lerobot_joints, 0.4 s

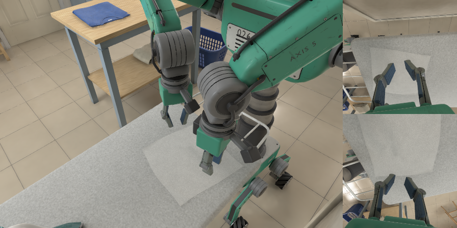R joints 120 1 65 79 -55 -75 2, 500 27 952, -1 0 -100, 91 -42 0, 25. L joints 143 6 22 95 -22 -54 -48, 527 187 950, 0 0 -100, 97 23 0, 25. Torso joints 223. Camera 782 378 1413, -43 -57 -69, -78 63 -4
{"right_j1.pos": 119.8, "right_j2.pos": 0.8, "right_j3.pos": 64.6, "right_j4.pos": 79.2, "right_j5.pos": -54.7, "right_j6.pos": -74.7, "right_j7.pos": 1.8, "right_grip.pos": 22, "left_j1.pos": 142.6, "left_j2.pos": 5.6, "left_j3.pos": 22.4, "left_j4.pos": 94.5, "left_j5.pos": -22.4, "left_j6.pos": -53.6, "left_j7.pos": -47.8, "left_grip.pos": 22, "t1.pos": 223.3}

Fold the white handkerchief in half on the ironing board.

{"right_j1.pos": 115.5, "right_j2.pos": -0.3, "right_j3.pos": 64.1, "right_j4.pos": 78.9, "right_j5.pos": -58.9, "right_j6.pos": -72.0, "right_j7.pos": -13.3, "right_grip.pos": 22, "left_j1.pos": 138.1, "left_j2.pos": 7.9, "left_j3.pos": 25.1, "left_j4.pos": 96.4, "left_j5.pos": -29.6, "left_j6.pos": -49.6, "left_j7.pos": -61.6, "left_grip.pos": 22, "t1.pos": 223.4}
